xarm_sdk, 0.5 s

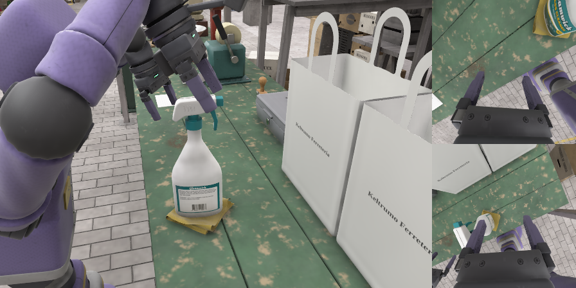R 370 -160 328, 45 -17 -88, -35 -94 0, 67. L 325 166 177, 32 -10 -94, -65 -74 -15, 68. Camera 266 -626 509, 20 85 -49, 97 -24 -2
right.set_servo_cartesian([370.0, -160.1, 328.0, -179.9, -28.7, -20.5])
right.set_gripper_position(836)
left.set_servo_cartesian([325.1, 166.3, 176.7, -171.1, -17.5, -44.2])
left.set_gripper_position(850)

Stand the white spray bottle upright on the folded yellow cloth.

right.set_servo_cartesian([370.7, -163.3, 328.0, -180.0, -28.6, -21.0])
left.set_servo_cartesian([325.2, 166.6, 176.6, -171.1, -17.5, -44.2])
